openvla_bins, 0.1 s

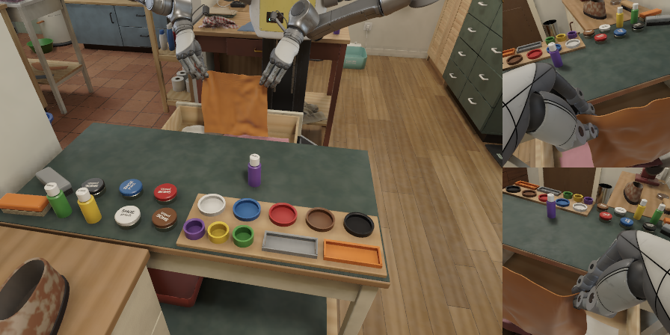R -160 -315 1085, 42 75 51, -18 62 -77, 0, tips 17 42 135, 25 54 136, 6 52 136, -11 52 131. L 47 -285 1062, -42 66 63, 18 -62 77, 0, tips 18 -45 134, 25 -59 136, 7 -57 135, -11 -52 131. Base. Camera 1376, 0 -78 -63

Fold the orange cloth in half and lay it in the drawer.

127 132 128 128 128 128 0 128 128 128 128 128 128 128 128 128 128 128 128 128 132 128 128 128 128 0 128 128 128 128 128 128 128 128 128 128 128 128 128 128 128
